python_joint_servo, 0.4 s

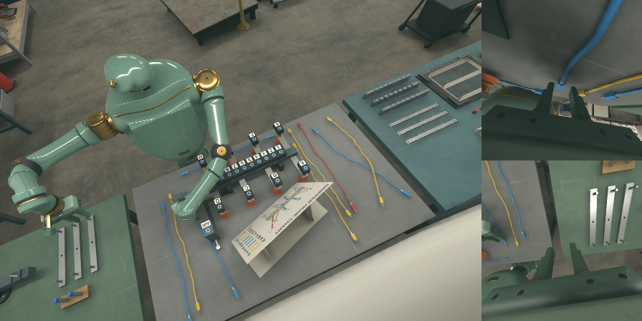R joints 107 77 -77 109 158 -145 87, 390 -414 293, -2 0 -100, 9 -100 0, 31. L joints 69 -8 -84 52 145 -120 110, 350 -87 28, -70 -12 -71, 16 -99 0, 30. Torso joints 344. Base. Camera 892 148 1087, -49 9 -87, 39 91 -13
right.servo_j([1.861, 1.350, -1.349, 1.909, 2.760, -2.528, 1.518])
right.gripper.move(0.031)
left.servo_j([1.207, -0.137, -1.468, 0.906, 2.537, -2.093, 1.918])
left.gripper.move(0.030)
torso.move(0.344)
base.move(0.000, 0.000, 0.000)

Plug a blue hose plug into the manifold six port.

right.servo_j([1.860, 1.350, -1.349, 1.908, 2.759, -2.528, 1.517])
left.servo_j([1.170, -0.133, -1.477, 0.925, 2.491, -2.054, 1.905])
